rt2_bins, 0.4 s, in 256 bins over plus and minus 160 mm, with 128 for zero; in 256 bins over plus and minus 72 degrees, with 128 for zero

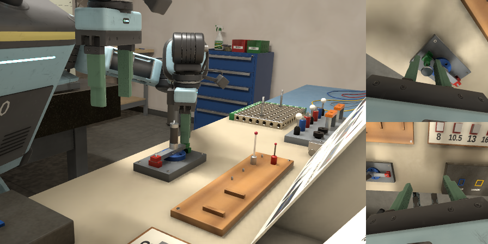R 440 -131 212, 0 0 -100, 0 -100 0, 70. L 468 170 62, 1 0 -100, 23 -97 0, 32. Camera 696 -588 310, -29 92 -26, 95 31 4

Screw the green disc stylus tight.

0 128 128 128 128 128 128 93 128 128 128 128 128 128 186
